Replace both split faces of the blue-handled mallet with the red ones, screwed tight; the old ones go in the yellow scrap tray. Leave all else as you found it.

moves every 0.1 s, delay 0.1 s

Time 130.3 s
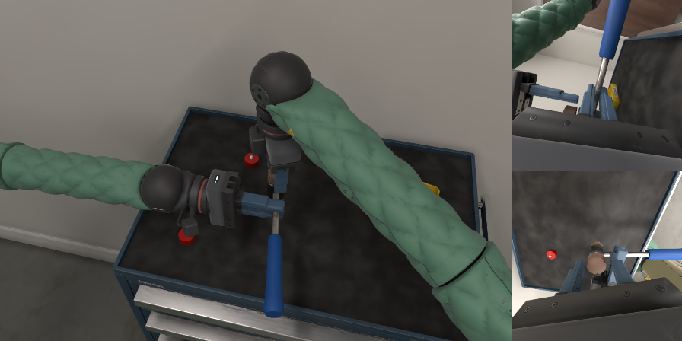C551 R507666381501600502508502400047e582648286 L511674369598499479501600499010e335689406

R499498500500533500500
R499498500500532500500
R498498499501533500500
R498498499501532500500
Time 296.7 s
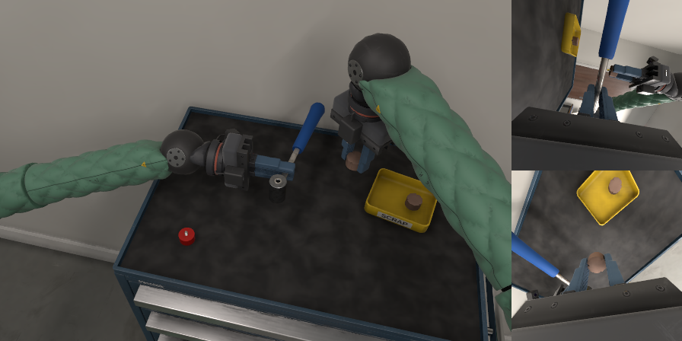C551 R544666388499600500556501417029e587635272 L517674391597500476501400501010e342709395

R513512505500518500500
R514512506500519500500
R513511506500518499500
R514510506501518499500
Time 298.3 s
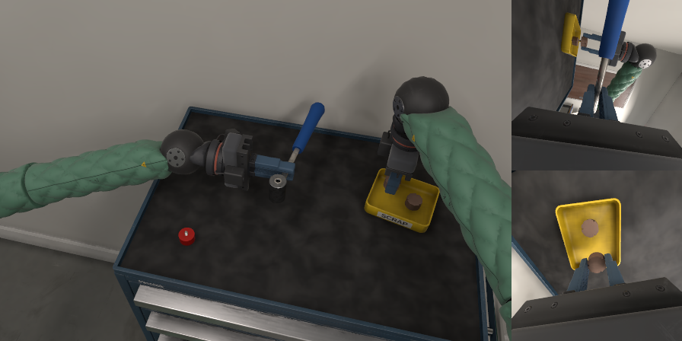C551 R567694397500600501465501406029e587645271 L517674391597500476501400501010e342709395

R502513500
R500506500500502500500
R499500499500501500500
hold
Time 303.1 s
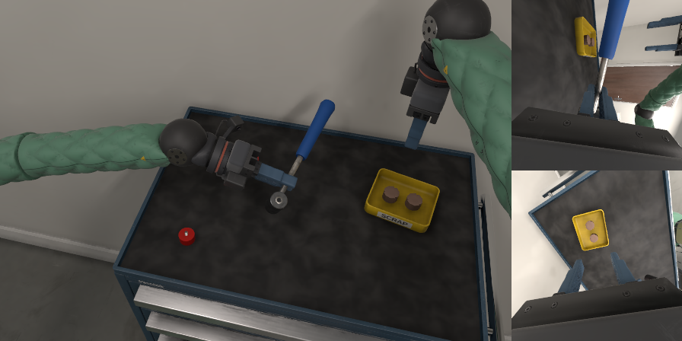C551 R568651395500600501456501410050e587631273 L517678385591534478523412459010e344687407

L498502492515505508500
L498502492515506508500
L497503492515506508500
R498498499 L497504492514507509500
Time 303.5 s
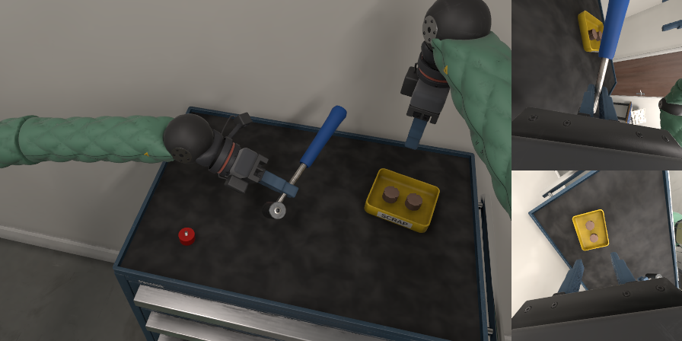C551 R568651395500600501456501410050e587631273 L517680382584550479529426440010e348676410

L497505492514507509500
L498503492514507508500
L498504492513507508500
L497504493512508509500
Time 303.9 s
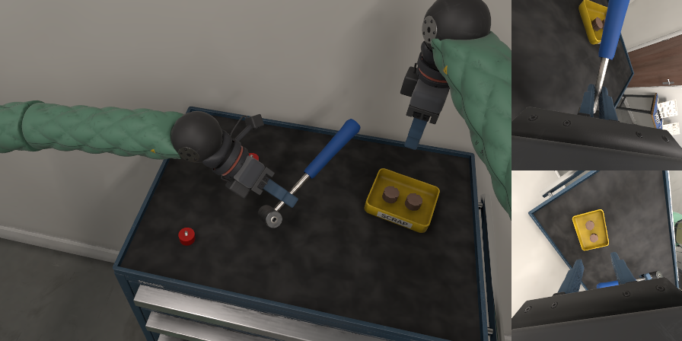C551 R568652395500600501456501410050e587631273 L516683379575564482531443424010e353667413

L497504493512509509500e518477503
L497504493512509509500
L497505493512509508500
L497506493511510508500
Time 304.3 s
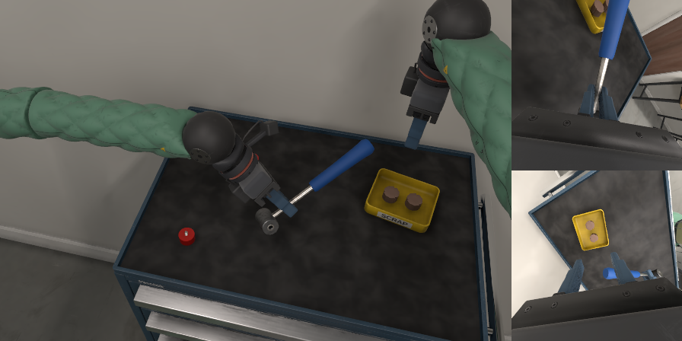C551 R568652395500600501456501410050e587631273 L516686376562577485527461412010e359656414

L497506492510511509500
L497506493510510509500
L497506493510510509500
L497507493509511509500
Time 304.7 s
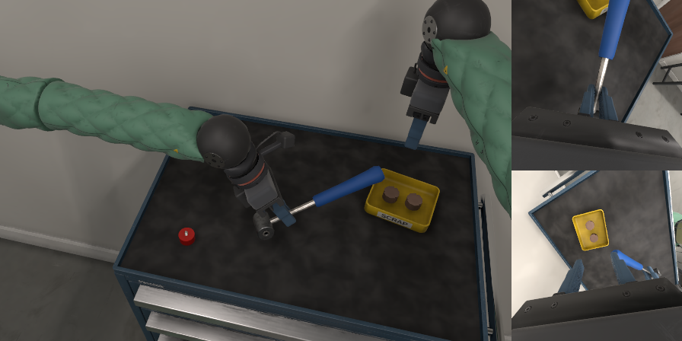C551 R568652395500600501456501410050e587631273 L515690373549586488518477404010e367649414

L497507493509511509500
L497508492508512510500
L496507492508512510500
L496508493507512509500
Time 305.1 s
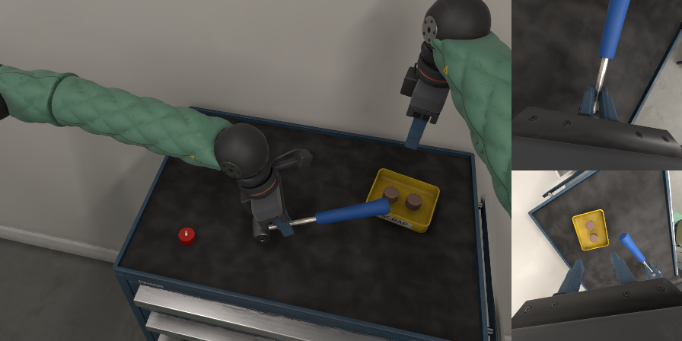C551 R568652395500600501456501410050e587631273 L514695371533594492503490401010e376643412

L496508493506511509500
L497508493505511509500
L498506494504510508500
L498506495503508506500
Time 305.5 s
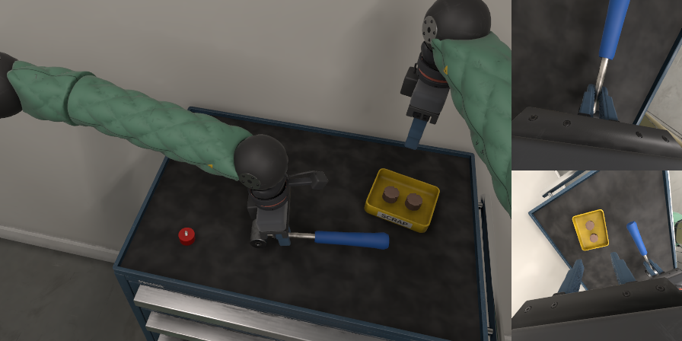C551 R568652395500600501456501410050e587630273 L513699368518598496488498401010e383639410

L498504496503506504500
L498501497502505503500
L498499497502504502500
hold
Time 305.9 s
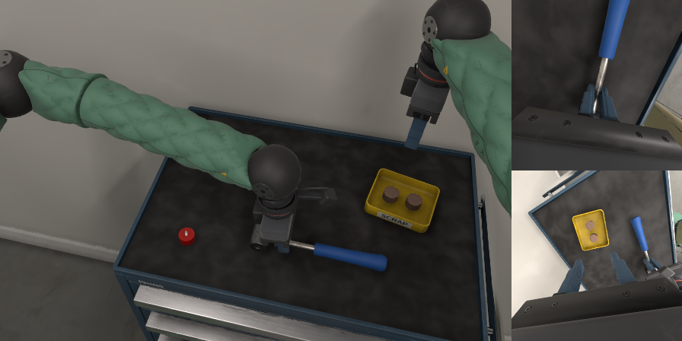C551 R568652395500600501456501410050e587630273 L513701367511599498479501402010e387637409

hold
hold
hold
L499500499
L499502499
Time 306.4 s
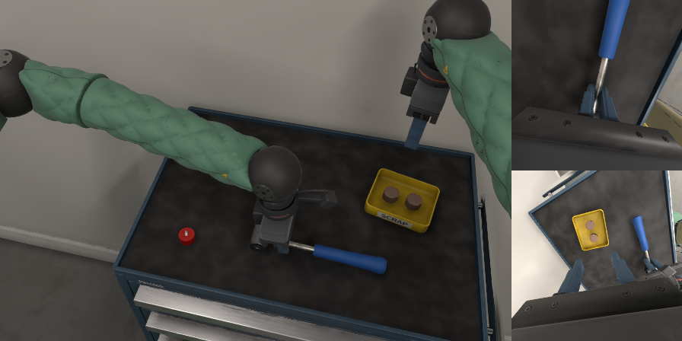C551 R568652395500600501456501410050e587631273 L513702367511599499478501402010e387637409

L500503499
L499502500500500501500
L499502500
L499502500
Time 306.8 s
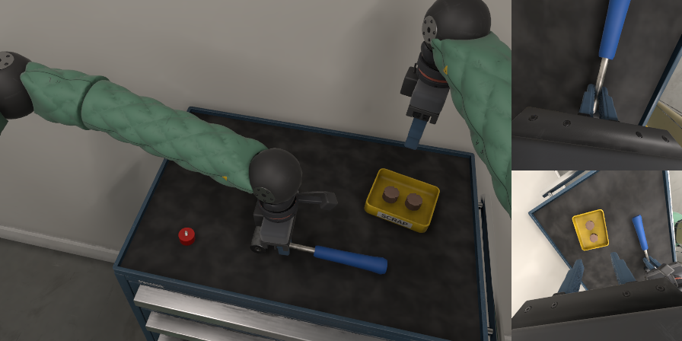C551 R568652394500600501456501410050e587631273 L513703367512599498478501402010e387639409

L499503500
L499502499
hold
L498497499501500499500
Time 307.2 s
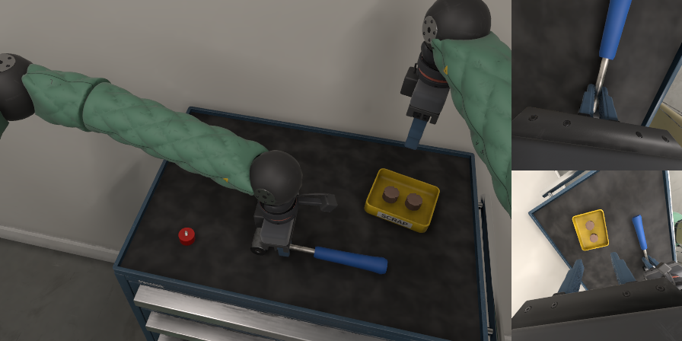C551 R568652395500600501456501410050e587631273 L513705367511599498478501402010e387639409

L498497499500500500500
hold
hold
hold
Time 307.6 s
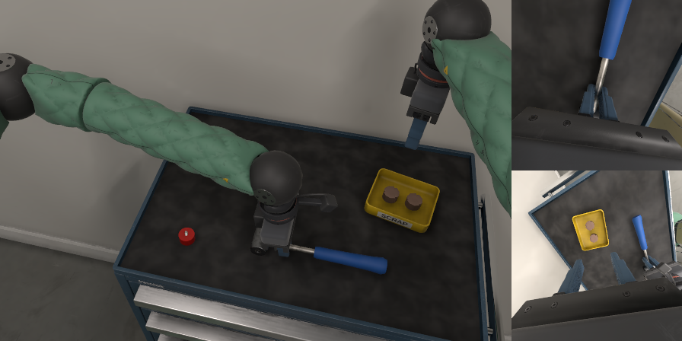C551 R568652395500600501456501410050e587631273 L513705367511599498478501402010e387639409

hold
L499499500500500501514
L499499500499500501512
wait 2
L499498499501500500518
